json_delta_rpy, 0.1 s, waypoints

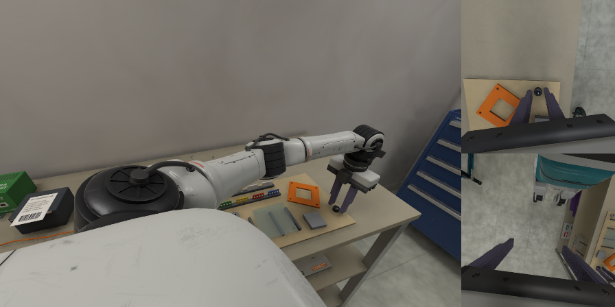R 371 -104 1205, 0 0 -100, 0 100 0, 128. L 602 392 884, 0 0 -100, 15 -99 0, 32. Base. Head 70 33. Camera 101 84 1393, 29 79 -54, 94 -34 0

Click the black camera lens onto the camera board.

{"right": {"position": {"x": -0.1, "y": 0.4, "z": 0.1}}, "left": {"position": {"x": 1.9, "y": -0.7, "z": -10.0}, "rotation": {"roll": 0.0, "pitch": 0.0, "yaw": -0.6}}, "base": {"forward": -0.1, "left": 0.0, "turn_left": 0.0}, "head": {"pan": -0.9, "tilt": 0.0}}
